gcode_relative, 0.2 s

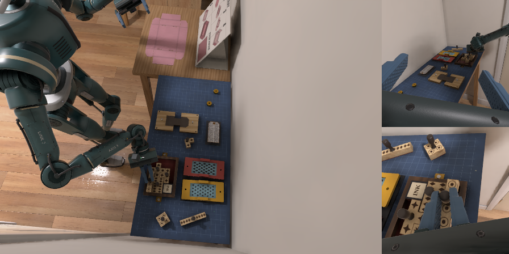R 397 -483 68, 17 -77 -62, -98 -20 -2, 14. L 373 155 332, 34 -94 -7, -89 -29 -34, 110. Base. Camera 503 -697 1016, 8 42 -90, 99 -9 5

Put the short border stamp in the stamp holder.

T1 G91 G1 X1.0 Y1.1 Z-4.5 A0.0 B0.0 C0.0 S9.6
